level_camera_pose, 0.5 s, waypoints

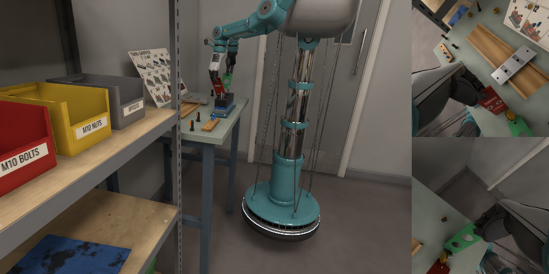R 138 228 1567, -17 88 -44, 30 47 83, 0, tips 15 44 122, 24 48 125, 6 50 125. L 56 223 1355, 13 86 49, 29 -50 81, 0, tips 13 -41 122, 20 -52 125, 5 -52 125. Base. Camera 1210, 1 37 93, 100 -3 0
R535557642483588456530547583000t500500500i500500500m500500500 L514556589513586549529450581000t500500500i500500500m500500500 B500500500

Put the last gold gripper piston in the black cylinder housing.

R539542656t503523489i494483491m499483488 L506540586t502473487i500517492m500517490
